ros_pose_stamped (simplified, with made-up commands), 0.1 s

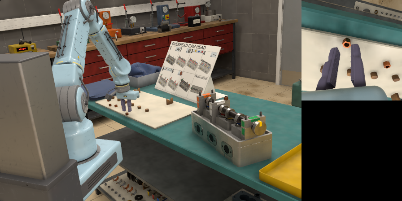R 536 58 41, 0 -1 -100, 9 100 -1, 20. Base. Camera -688 -627 535, 87 39 -32, 38 -92 -9
pose: {position: {x: 0.5358, y: 0.0581, z: 0.0410}, orientation: {x: -0.044, y: -0.999, z: 0.003, w: 0.001}}
gripper: {position: 0.0203}
base: {forward: 0.0000, left: 0.0000, turn_left: 0.000}

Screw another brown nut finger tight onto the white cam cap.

pose: {position: {x: 0.5343, y: 0.0583, z: 0.0308}, orientation: {x: -0.045, y: -0.999, z: 0.003, w: 0.001}}
base: {forward: 0.0001, left: 0.0002, turn_left: 0.000}
